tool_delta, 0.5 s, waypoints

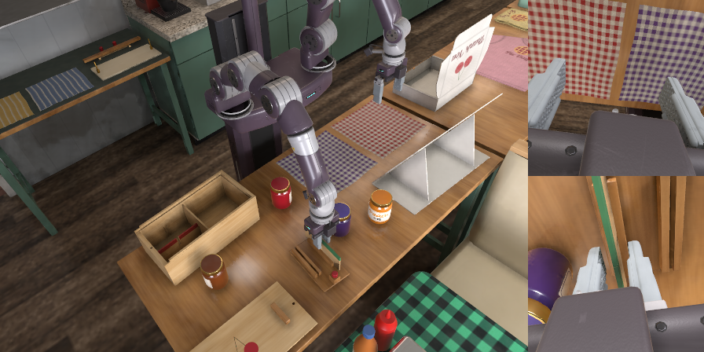R 72 1022 702, 0 100 0, -83 0 -56, 25. L 343 810 1145, 0 100 0, -80 0 -60, 94. Base. Camera 1092, -7 71 70, 99 10 0

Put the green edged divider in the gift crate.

R500500504500500500502 L500500500
